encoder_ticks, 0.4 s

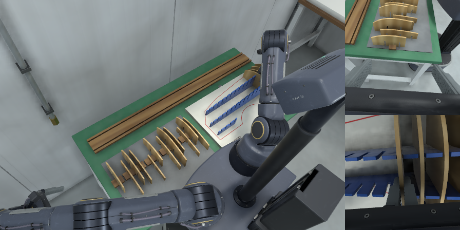R joints 32 43 -45 81 26 50 -71, 301 -630 93, -2 1 -100, -11 -99 -1, 6. L joints 55 49 8 48 10 109 -142, 395 510 211, -9 -76 -64, -99 11 0, 110. Torso joints 506. Base. Camera -22 465 1191, 37 -42 -83, -69 -72 5
2412,2537,1534,2969,2342,2615,1237,6,2668,2604,2138,2592,2163,3290,431,110,506,0,0,2048

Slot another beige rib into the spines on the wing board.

2421,2548,1542,2969,2347,2603,1233,0,2668,2604,2138,2592,2163,3290,431,110,506,0,0,2048
